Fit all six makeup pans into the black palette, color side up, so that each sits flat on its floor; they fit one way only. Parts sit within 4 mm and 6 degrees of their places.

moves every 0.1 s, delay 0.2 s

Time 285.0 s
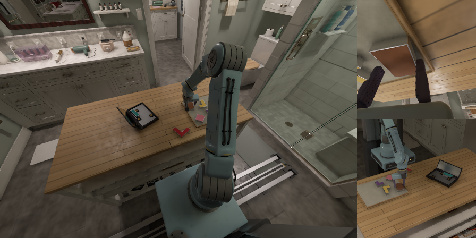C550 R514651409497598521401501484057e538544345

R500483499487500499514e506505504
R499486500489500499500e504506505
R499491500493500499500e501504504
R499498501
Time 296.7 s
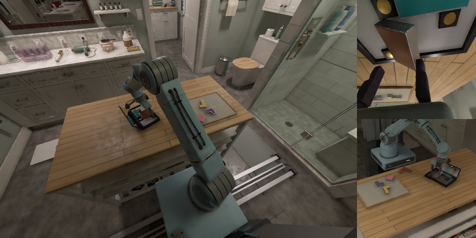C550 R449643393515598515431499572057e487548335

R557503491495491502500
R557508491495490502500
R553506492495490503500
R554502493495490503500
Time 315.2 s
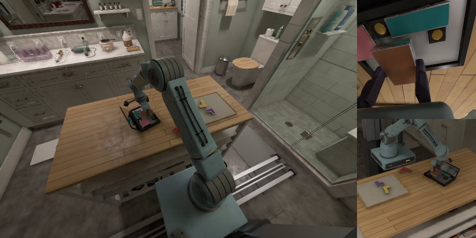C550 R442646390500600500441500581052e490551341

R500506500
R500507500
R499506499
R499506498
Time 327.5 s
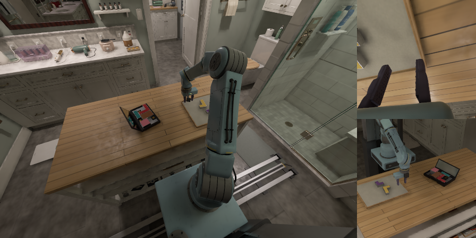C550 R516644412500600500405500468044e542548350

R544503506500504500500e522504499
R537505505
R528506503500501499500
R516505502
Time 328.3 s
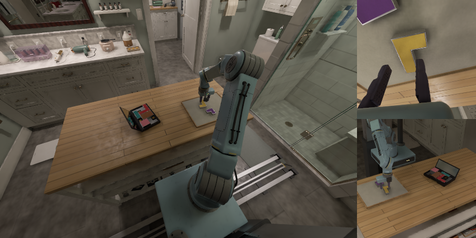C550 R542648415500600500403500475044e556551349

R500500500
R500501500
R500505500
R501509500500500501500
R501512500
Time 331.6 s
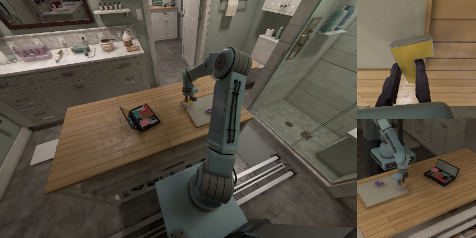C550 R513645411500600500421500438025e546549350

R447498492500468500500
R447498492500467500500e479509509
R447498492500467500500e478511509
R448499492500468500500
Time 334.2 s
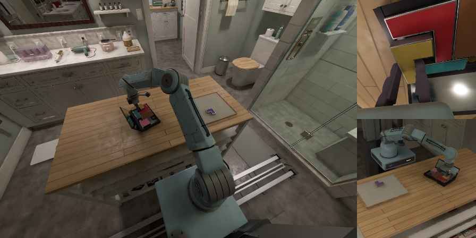C550 R428649397500600500559500419025e496572359

R501506499
R500506500
R499504500
R499502500
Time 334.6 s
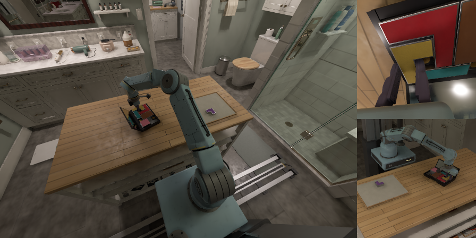C550 R429652397500600500559500419025e496573360

hold
hold
R500501500500500500514
R500501500500500500505
hold
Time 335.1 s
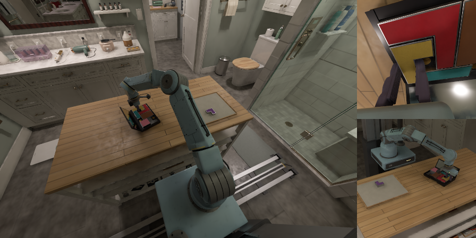C550 R429652397500600500559500419025e496573360

hold
R500498500
R501494499
R501489499
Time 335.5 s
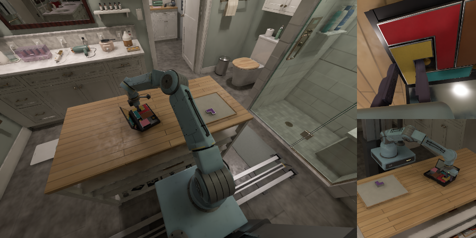C550 R429653397500600500559500419030e496574360

R500484499
R507485499
R521489499
R535494499500501500514
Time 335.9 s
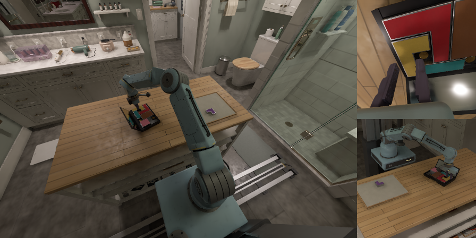C550 R429648397500600500558500419030e497571359

R545496498500502500500e539481500
R550497498500503500500
R552499498499503500500
R552500497499503500500
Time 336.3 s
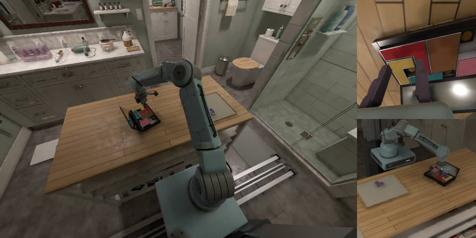C550 R445645396500600500557500418044e508563358

R553500497500503500500
R553499498500503500500
R552499499500503500500e537488491
R551500500500503500500e536490490
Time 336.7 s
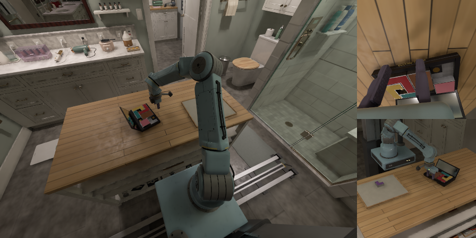C550 R469645395500600500553500415044e526555356

R552500499500503500500e534490488
R552500497499504499500e533490487
R552500497500504499500
R552500498500503500500
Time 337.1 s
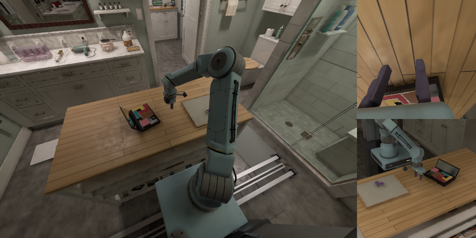C550 R491644395499600500549500413044e542550351

R552500498500503500500
R552500498500503500500
R552500498500503500500
R552501499500503500500
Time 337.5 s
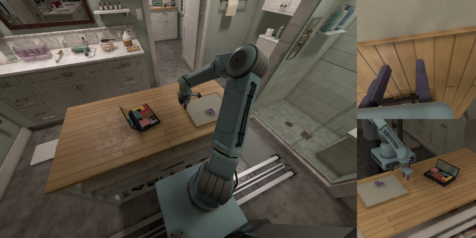C550 R511645394500600500545500411044e555546344

R551502499499503500500e528501486
R550502498499503499500e527502486
R548503498500503499500
R539505499
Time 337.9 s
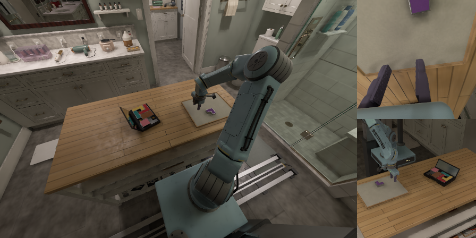C550 R537645393500600500540500408044e567545337

R531506499
R522505499
R511503500500500500500
hold
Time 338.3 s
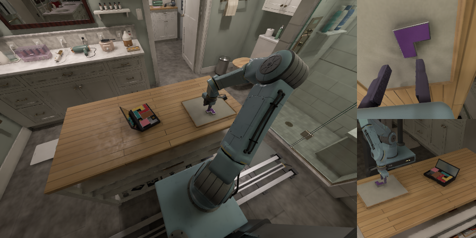C550 R552647393500600500539500408044e576546333

R500501500
hold
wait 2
R500504500
R500509500
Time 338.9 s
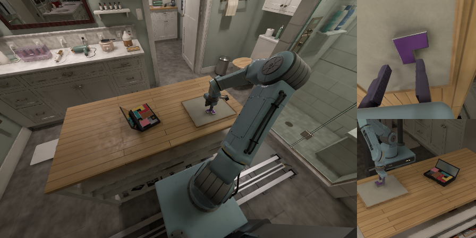C550 R554648393500600500538500408044e577546333

R499512501
R499512501
R500509501
R500506501500500500487
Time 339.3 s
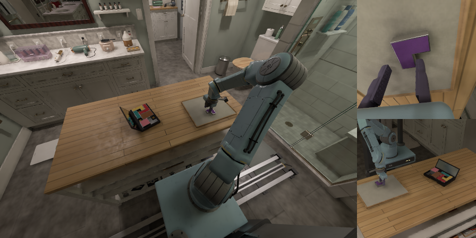C550 R554652393500600500539500408044e578548334

hold
R499501501
R500500501500500500469
hold
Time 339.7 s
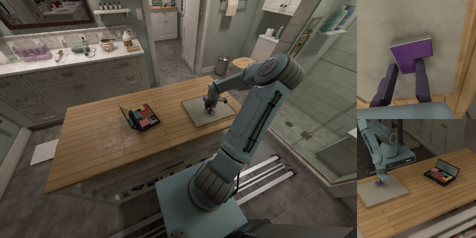C550 R554654393500600500538500408032e578550336

hold
hold
R500499500
R500495500
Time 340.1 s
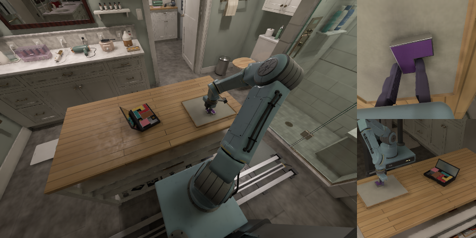C550 R554654394500600500538500408025e578550336

R500489500
R500481500
R500477500
R500485500
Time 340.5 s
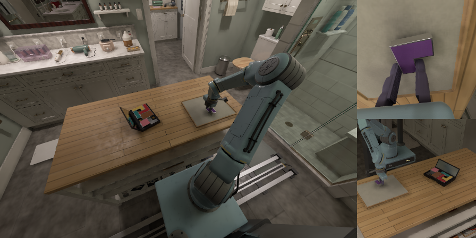C550 R554651393500600500538500408025e578549335

R500495500
hold
hold
R487499498500504500500
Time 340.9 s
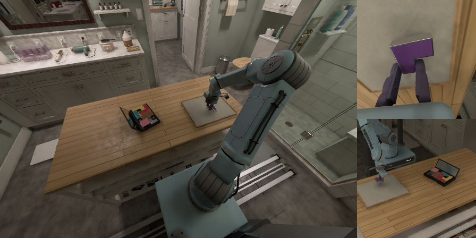C550 R554645393500600500538500408025e577546332

R473498496500510500500
R462498494500519500500e479492505
R459498494500528500500e475491506
R460498494500533500500
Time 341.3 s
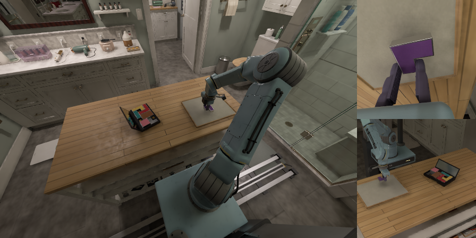C550 R546645392500600500528500404025e573544333

R462498494500534500500
R465498495500534500500
R468499495500534500500
R469499495500534500500
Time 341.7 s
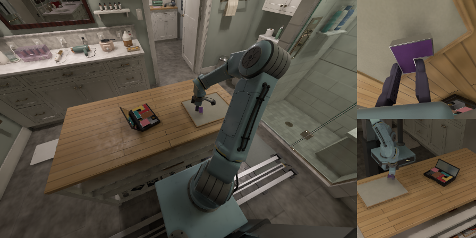C550 R529644390500600500480500402025e561540335

R469499495500534500500
R469499495500534500500
R470499495500534500500e475497501
R471499495500534500500e476498501
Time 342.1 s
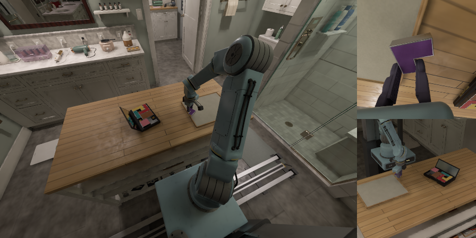C550 R517644388500600500439500421025e549538336

R471499495500534500500e475498500
R470499495500534500500
R471499495500534500500
R471499495499534500500
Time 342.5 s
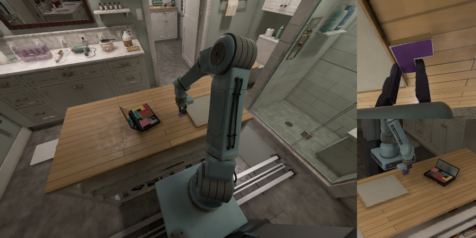C550 R502643385500600500405500468025e537536336

R470500495499534500500
R468500495500534500500
R467500495500533500500
R465501494500534500500
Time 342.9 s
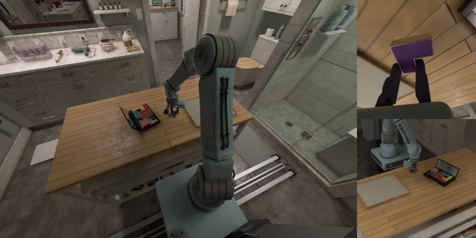C550 R491643383500600500401500512025e526536335

R464502494500534500500
R462502494500532500500e472505498
R463504493500528500500e474506499
R468506494500519500500
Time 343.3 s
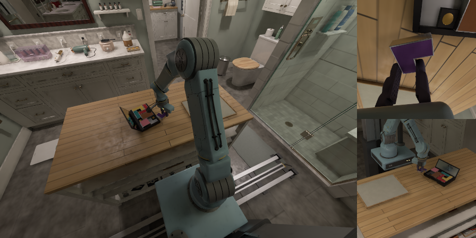C550 R474644380500600500423500564025e513536334

R476507496500509500500
R486505498
R494502499500501501500
hold
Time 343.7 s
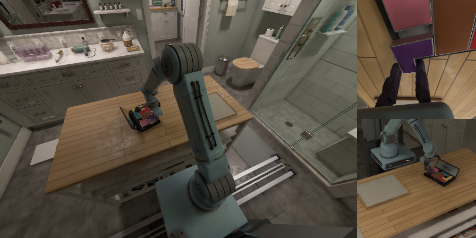C550 R462646378501600500440501580025e503540334

hold
R501501501
R501503500
R501505500
R500506500
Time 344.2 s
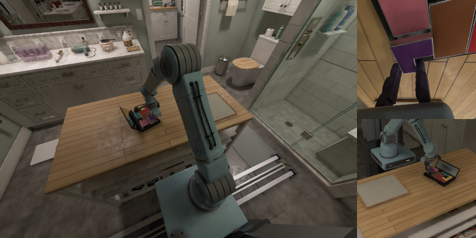C550 R461647378500600500441500581025e502540334

R498506500
R497505499
R498503499
R499503500
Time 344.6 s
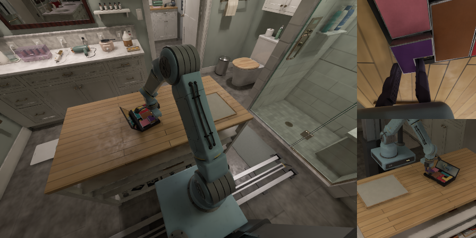C550 R461649378500600500441500581025e501541335

R500504500
R500505500
R500505500
R500505500
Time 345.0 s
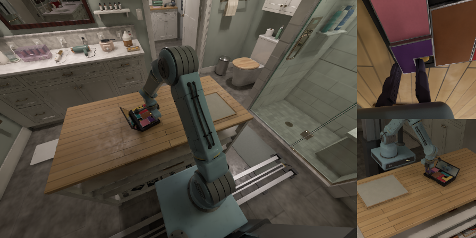C550 R460651378500600500441500581025e500542336

hold
hold
R500502500500500499515
R500502500500500500505
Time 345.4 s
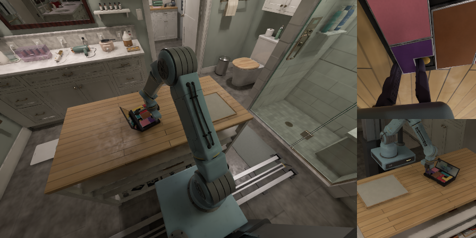C550 R460652378500600500441500581025e499543336

hold
hold
R500497501
R500494501
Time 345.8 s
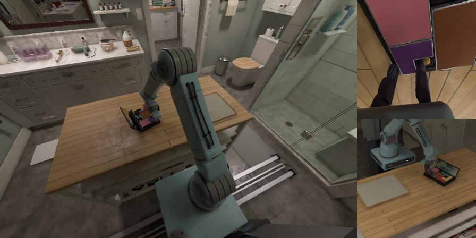C550 R460653378500600500441500581030e499543336

R499489501
R499485501
R500478500
R501470499
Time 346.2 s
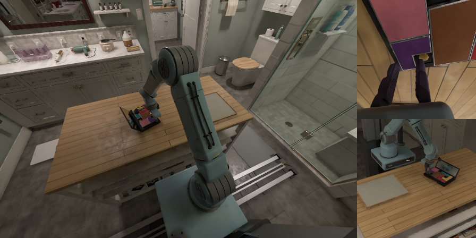C550 R460649378500600500441500581030e500542335

R499462496
R495456492
R487456486500500499540
R479461480500501499540
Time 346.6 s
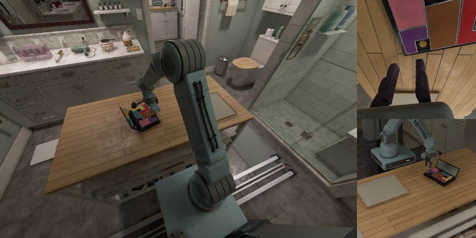C550 R459635377500600500441500581030e503536329

R471470474500500500540e497491482
R466478469500500500533
R466485470
R467489471
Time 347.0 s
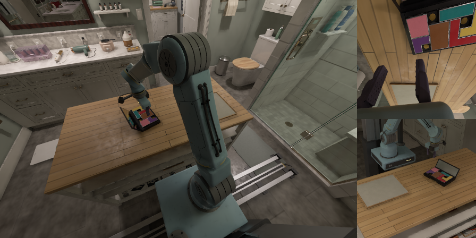C550 R450619367500600500441500581059e504531320

R473492476
R479494482
R487496489
R494498495
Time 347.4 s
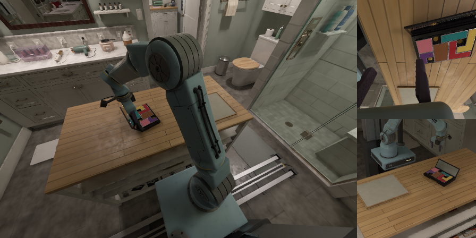C550 R437615356501600500442500581072e499530314

hold
hold
hold
hold
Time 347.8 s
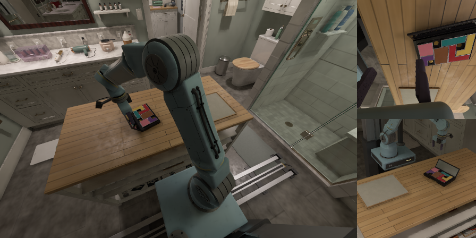C550 R434614353500600500442500581072e497530313

hold
hold
hold
hold
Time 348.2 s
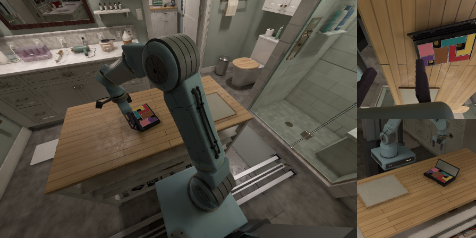C550 R434614353500600500442500581072e497530313

hold
hold
hold
hold
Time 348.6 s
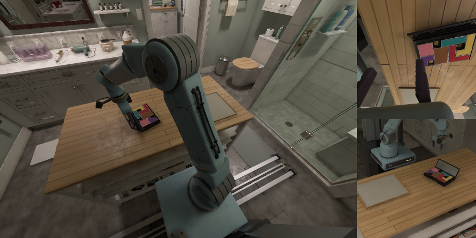C550 R434614353500600500442500581072e497530313

done
